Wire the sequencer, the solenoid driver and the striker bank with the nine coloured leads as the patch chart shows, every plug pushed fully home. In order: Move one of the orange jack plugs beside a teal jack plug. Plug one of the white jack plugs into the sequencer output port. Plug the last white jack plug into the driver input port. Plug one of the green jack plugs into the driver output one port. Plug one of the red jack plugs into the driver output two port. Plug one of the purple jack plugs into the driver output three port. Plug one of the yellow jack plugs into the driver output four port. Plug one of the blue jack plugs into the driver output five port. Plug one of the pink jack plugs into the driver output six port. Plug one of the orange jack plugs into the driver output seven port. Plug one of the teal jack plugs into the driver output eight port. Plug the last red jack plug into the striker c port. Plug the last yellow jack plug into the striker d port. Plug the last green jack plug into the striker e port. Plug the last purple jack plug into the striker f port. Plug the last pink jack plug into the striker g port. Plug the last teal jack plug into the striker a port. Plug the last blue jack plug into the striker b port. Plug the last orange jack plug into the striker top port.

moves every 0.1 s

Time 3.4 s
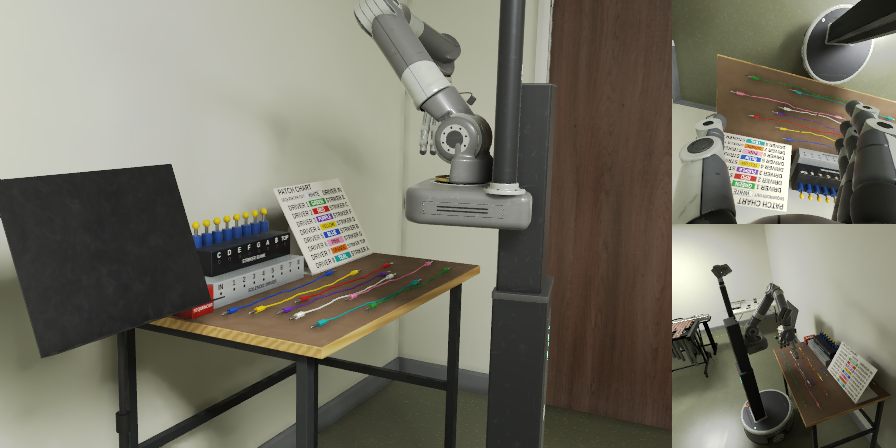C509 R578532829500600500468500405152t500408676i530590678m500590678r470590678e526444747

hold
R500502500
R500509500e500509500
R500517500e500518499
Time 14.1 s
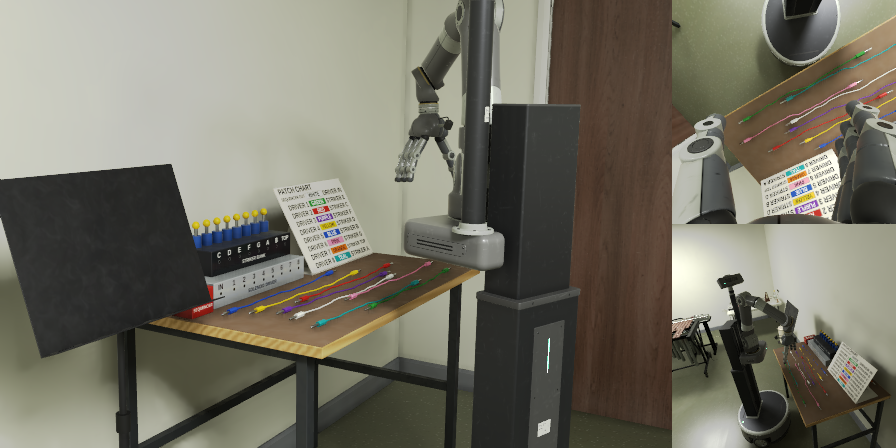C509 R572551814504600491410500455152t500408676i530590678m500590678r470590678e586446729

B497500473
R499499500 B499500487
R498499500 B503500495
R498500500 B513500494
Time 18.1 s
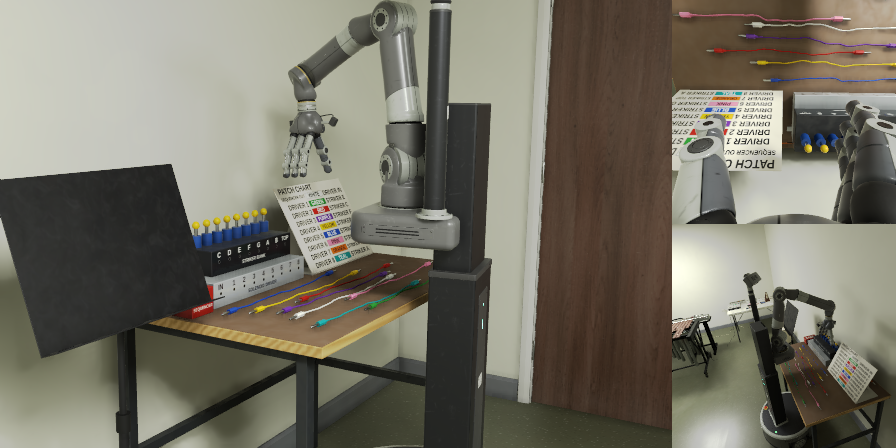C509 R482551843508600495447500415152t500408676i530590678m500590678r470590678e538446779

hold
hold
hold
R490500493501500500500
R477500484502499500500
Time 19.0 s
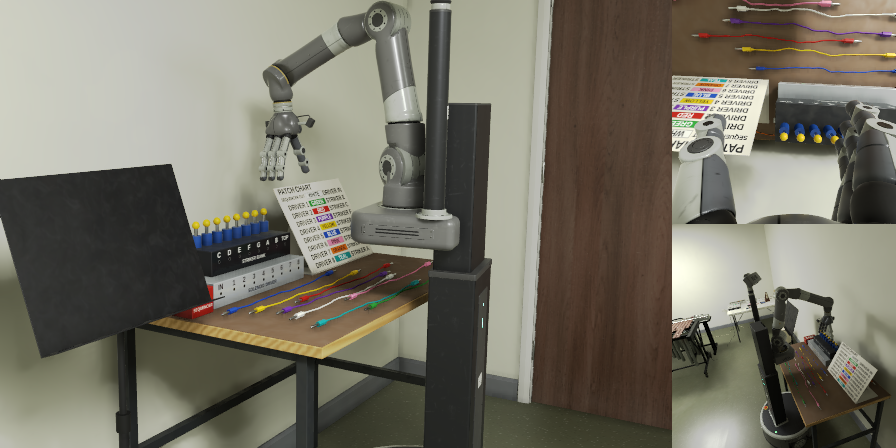C509 R462551831510600500450505414152t500408676i530590678m500590678r470590678e533447780

R451503470504497500500
R451504471503498501500
R450505472502498501500
R450506473502497501500
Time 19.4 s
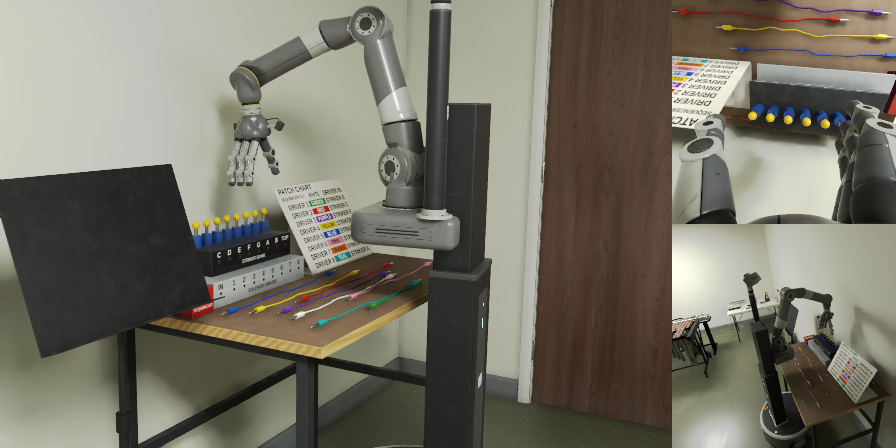C509 R440553818510599506453510412152t500408676i530590678m500590678r470590678e522451786

R449507474502497501500
R450508474502498502500
R449509475502498502500
R450509476502497502500
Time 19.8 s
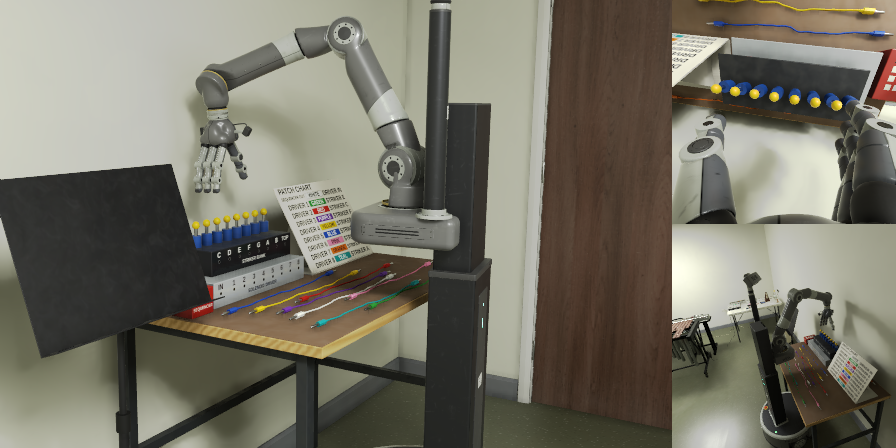C509 R418556806509599509456512411152t500408676i530590678m500590678r470590678e505458790

R449511476502497502500
R450511477502497502500
R452511479502497502500
R457511481501497502500
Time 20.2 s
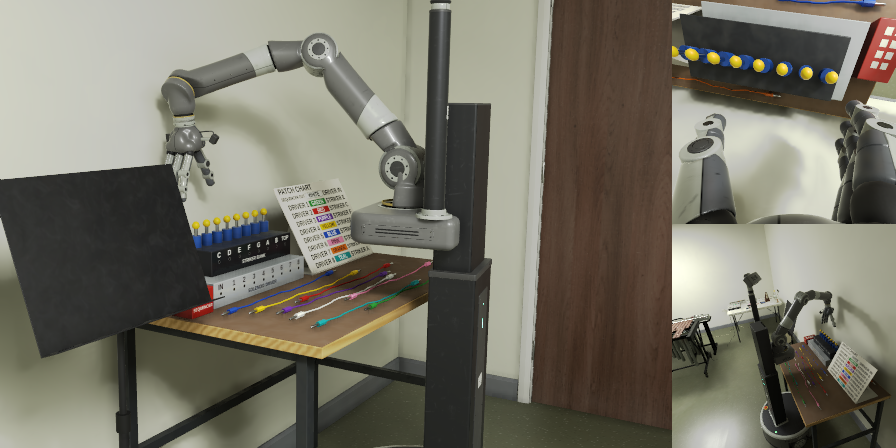C509 R396561796507599513459514410152t500408676i530590678m500590678r470590678e487470789

R467509486501498501500
R478505492501499501500
R490502496
hold
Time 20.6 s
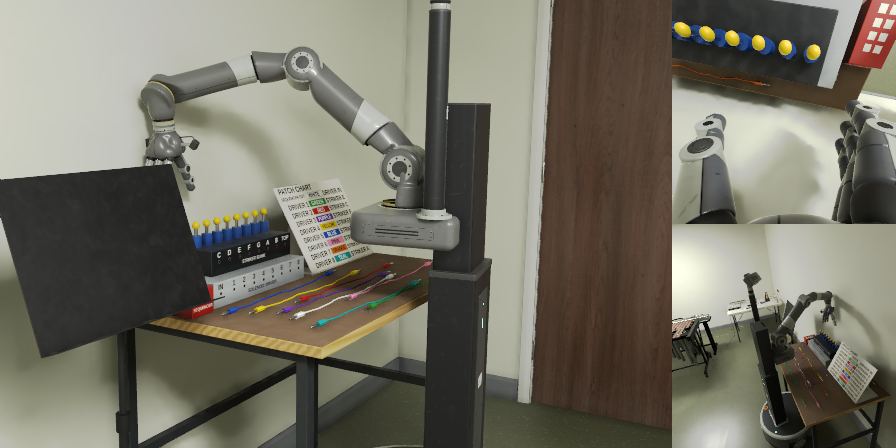C509 R385564791507599514461515409152t500408676i530590678m500590678r470590678e478478786

R500499501
hold
hold
Rt500495498i500505498m500505498r500505498
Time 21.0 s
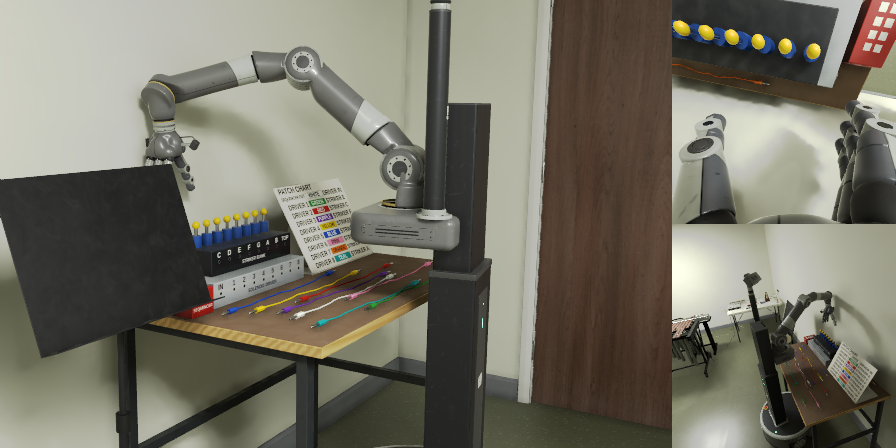C509 R385564791506599514461515409152t500407676i530590678m500590678r470590678e478477786

Rt500486491i500514492m500514492r500514492
Rt500477484i500522487m500522487r500522487
Rt500477482i500523484m500523484r500523484
hold
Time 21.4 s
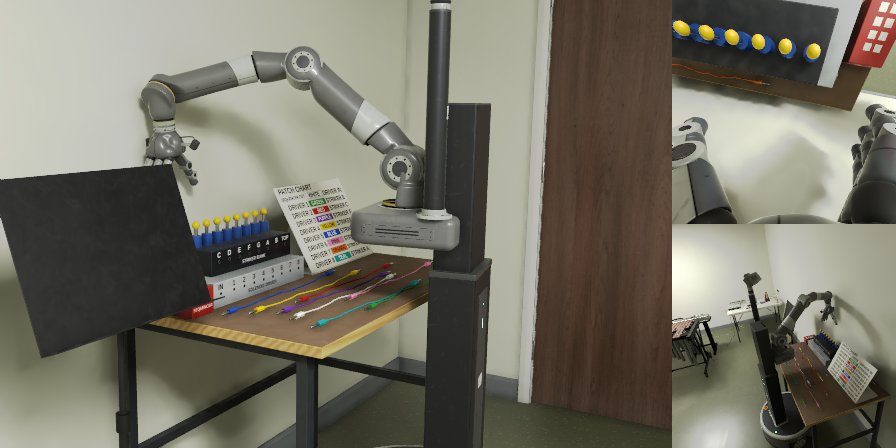C509 R385564791506599514461515409152t500387662i530613665m500613665r470613665e478477786

Ri500509493m500509493r500509493
hold
hold
R505502509
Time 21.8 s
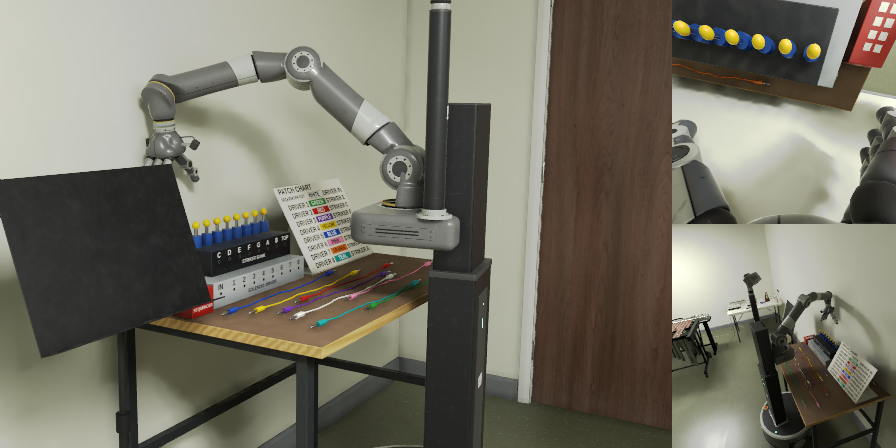C509 R385564791506599514461515409152t500381656i530619660m500619660r470619660e478477786

R510503520501499500500
R515504531
R519505538502500500500e514492517
R520506540504501499500
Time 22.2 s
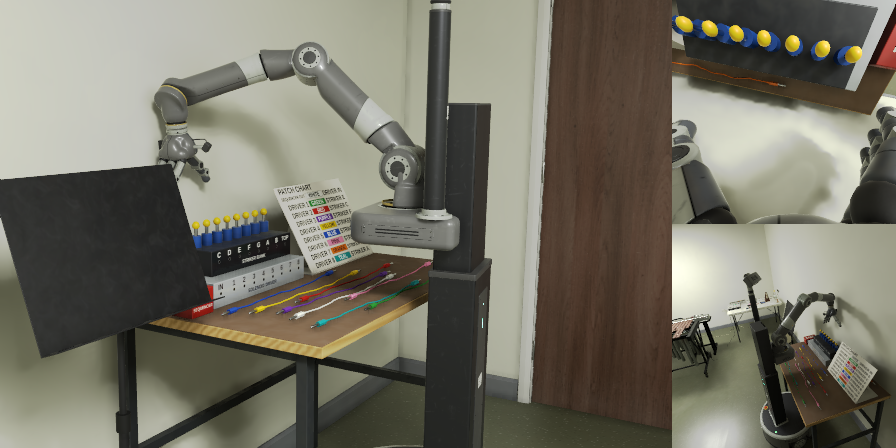C509 R393566806506598516461518409152t500380656i530619660m500619660r470619660e483474791

R519507540505501498500
R518508539505501498500
R519509540506501498500
R519511541507501498500
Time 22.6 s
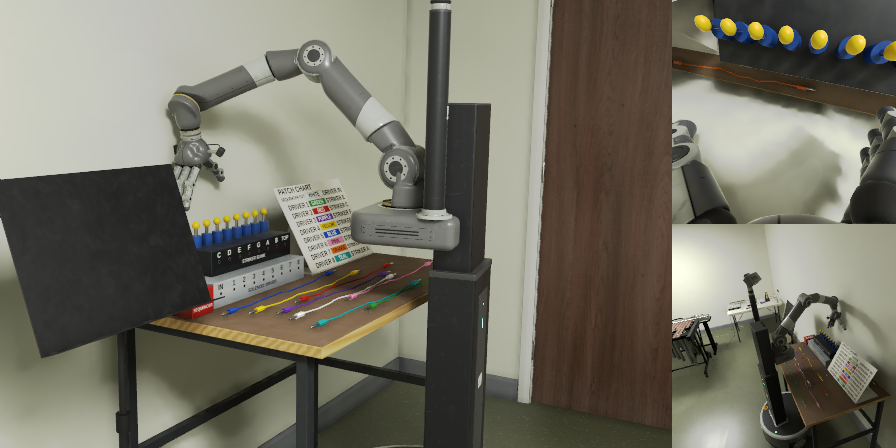C509 R401570824509597525461526412152t500380656i530619660m500619660r470619660e487472795

R518512539508500497500
R517514538509501497500
R517517537510501497500
R516520536511501496500
